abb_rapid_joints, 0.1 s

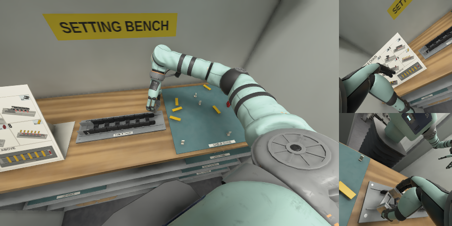R joints 66 51 -55 78 150 -112 -55, 476 -188 103, 1 0 -100, -63 78 0, 51, tips 13 8 105, 17 71 105, 3 71 105. L joints -19 90 50 142 114 -97 78, 323 340 264, -1 0 -100, -100 -1 1, 81, tips 13 10 103, 18 -89 104, 3 -90 105. Torso joints 279. Base. Head -29 47. Camera 108 -38 541, 53 -33 -78, -48 -87 4
T_ROB_R: MoveAbsJ [66.0,51.4,-54.7,78.4,149.8,-111.7,-54.7], vmax, fine, tool0;
T_ROB_R: g_MoveTo 50.7;
T_ROB_R: Set_thumb [13.4,7.7,104.5];
T_ROB_R: Set_index [16.5,71.0,105.4];
T_ROB_R: Set_middle [3.0,71.0,105.4];
T_ROB_L: MoveAbsJ [-18.8,90.0,49.8,141.9,114.0,-97.2,78.3], vmax, fine, tool0;
T_ROB_L: g_MoveTo 80.6;
T_ROB_L: Set_thumb [12.7,10.3,103.3];
T_ROB_L: Set_index [17.8,-89.0,104.3];
T_ROB_L: Set_middle [3.5,-89.5,105.2];
Set_torso [279.1];
Set_base [0.0,0.0,0.0];
Set_head [-29.0,47.1];

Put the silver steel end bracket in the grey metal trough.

T_ROB_R: MoveAbsJ [68.8,48.2,-58.4,77.6,155.8,-123.5,-60.3], vmax, fine, tool0;
T_ROB_R: g_MoveTo 35.7;
T_ROB_R: Set_thumb [14.6,38.6,97.6];
T_ROB_R: Set_index [16.5,52.0,102.5];
T_ROB_R: Set_middle [3.5,59.2,103.2];
T_ROB_L: MoveAbsJ [-18.8,89.9,49.8,141.9,114.1,-97.2,78.3], vmax, fine, tool0;
